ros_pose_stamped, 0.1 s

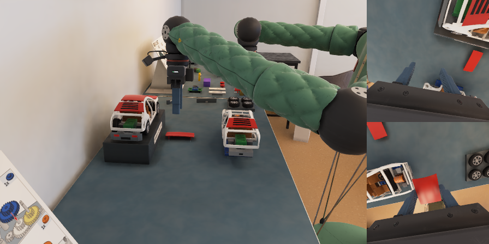R 559 141 1017, 0 -1 -100, 21 -98 1, 56. L 701 511 1037, -4 13 -99, 23 -96 -14, 62. Camera 419 1312 1336, 29 -88 -38, -95 -32 1
right_pose: {position: {x: 0.5592, y: 0.1412, z: 1.0168}, orientation: {x: 0.994, y: 0.108, z: -0.001, w: 0.003}}
right_gripper: {position: 0.0559}
left_pose: {position: {x: 0.7014, y: 0.5113, z: 1.0373}, orientation: {x: -0.990, y: -0.119, z: 0.011, w: 0.069}}
left_gripper: {position: 0.0622}

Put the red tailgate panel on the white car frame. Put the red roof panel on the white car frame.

right_pose: {position: {x: 0.5556, y: 0.1793, z: 1.0242}, orientation: {x: 0.994, y: 0.107, z: 0.002, w: -0.001}}
right_gripper: {position: 0.0501}
left_pose: {position: {x: 0.7052, y: 0.5122, z: 1.0370}, orientation: {x: -0.990, y: -0.119, z: 0.009, w: 0.079}}
